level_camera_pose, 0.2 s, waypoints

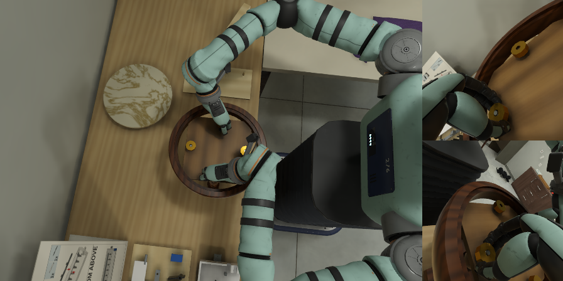R 41 855 275, 0 100 0, 45 0 -89, 23, tips 12 21 105, 20 57 106, 5 56 106. L 26 855 121, 0 100 0, 99 0 12, 23, tips 13 -21 105, 20 -57 105, 5 -57 106. Base. Camera 1841, 2 97 25, 100 -2 0
R510714319500600500545500411023t500500500i500500500m500500500 L507714280500600500599500512023t500500500i500500500m500500500 B500500500

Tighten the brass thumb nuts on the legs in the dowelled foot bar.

R510714319500600500512500401009t501506498i499498499m500499498 L507714280500600500597500477009t501496498i500499499m500501498
